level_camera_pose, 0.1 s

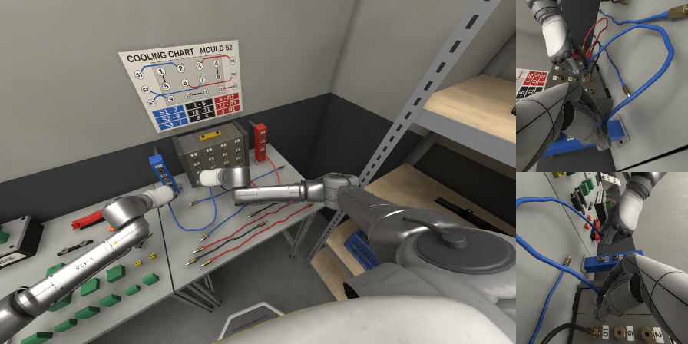R -221 599 510, -25 73 64, -97 -17 -19, 0, tips 18 41 123, 19 62 124, 7 49 68, -11 47 60. L -389 609 423, -42 75 51, -78 -1 -63, 0, tips 18 -40 122, 19 -62 124, 7 -49 68, -11 -46 61. Base. Camera 712, 0 73 69, 100 0 0
R445650377475573564403483481000t500500500i500500500m500500500r500500500 L403652356458575551422499437000t500500500i500500500m500500500r500500500 B500500500

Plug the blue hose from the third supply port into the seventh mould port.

R445651380466572560406481470000t501512495i502489495 L405655359464576554417500444000t501488495i502511494
